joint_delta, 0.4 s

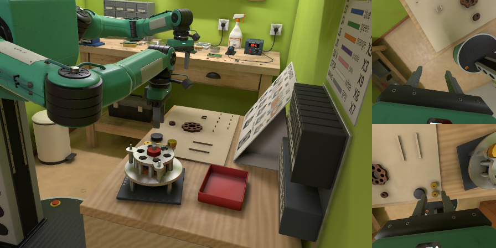R joints 82 22 -86 105 -97 93 -96, 511 -13 106, 0 0 -100, 0 -100 0, 37. L joints 54 75 -41 117 88 -106 -7, 470 429 184, 0 0 -100, -70 -71 0, 60. Torso joints 593. Camera 766 -878 503, -17 90 -41, 98 21 6

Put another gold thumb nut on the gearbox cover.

R494500495499493494500500
